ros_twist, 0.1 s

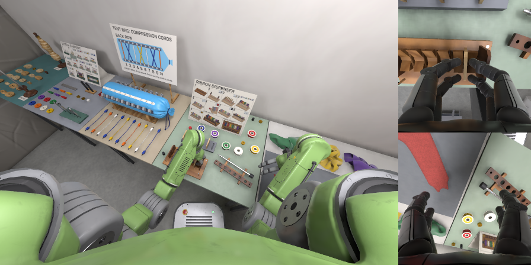R 304 -386 167, 0 0 -100, 0 100 0, 126, tips 18 -74 147, 18 74 147, -18 74 147, -18 -74 147. L 392 19 71, 0 0 -100, -38 -93 0, 13, tips 18 15 147, 18 -14 146, -18 -14 146, -18 14 146. Base. Head 0 57. Camera 102 -1 826, 54 0 -84, 0 -100 0

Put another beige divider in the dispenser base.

right_twist: {linear: {x: 0.000, y: 0.000, z: 0.000}, angular: {x: 0.00, y: 0.00, z: 0.00}}
right_gripper: {position: 0.126}
right_thumb: {thumb_x: 0.000, thumb_y: 0.000, thumb_z: 0.000}
right_index: {index_x: 0.000, index_y: 0.000, index_z: 0.000}
right_middle: {middle_x: 0.000, middle_y: 0.000, middle_z: 0.000}
right_ring: {ring_x: 0.000, ring_y: 0.000, ring_z: 0.000}
left_twist: {linear: {x: 0.000, y: -0.006, z: 0.014}, angular: {x: 0.00, y: 0.00, z: 0.00}}
left_gripper: {position: 0.014}
left_thumb: {thumb_x: 0.000, thumb_y: 0.000, thumb_z: 0.000}
left_index: {index_x: 0.000, index_y: 0.000, index_z: 0.000}
left_middle: {middle_x: 0.000, middle_y: 0.000, middle_z: 0.000}
left_ring: {ring_x: 0.000, ring_y: 0.000, ring_z: 0.000}
cmd_vel: {linear: {x: 0.000, y: 0.000}, angular: {z: 0.00}}
head: {pan: 0.00, tilt: 0.00}
